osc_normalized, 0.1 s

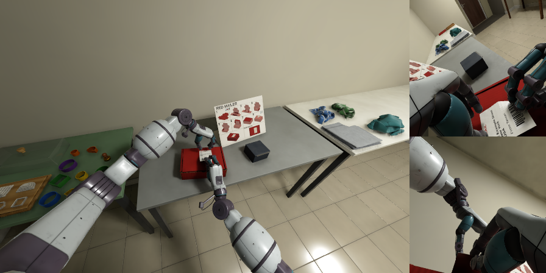R 634 -17 902, 92 31 -25, 31 -14 94, 0, tips 22 49 153, 30 64 154, 6 66 154. L 730 -4 915, 0 0 -100, -22 98 0, 35, tips 21 -30 153, 30 -85 154, 6 -86 155. Base. Head 0 42. Camera 155 0 1518, 74 0 -67, 0 -100 0

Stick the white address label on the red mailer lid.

[-0.004, 0.000, -0.007, 0.000, 0.000, 0.000, 1.00, 0.000, 0.000, 0.000, 0.000, 0.000, 0.000, 0.000, 0.000, 0.000, -0.016, 0.000, -0.013, 0.000, 0.000, 0.000, 0.41, 0.000, 0.000, 0.000, 0.000, 0.000, 0.000, 0.000, 0.000, 0.000, 0.000, 0.000, 0.000, 0.000, 0.000]
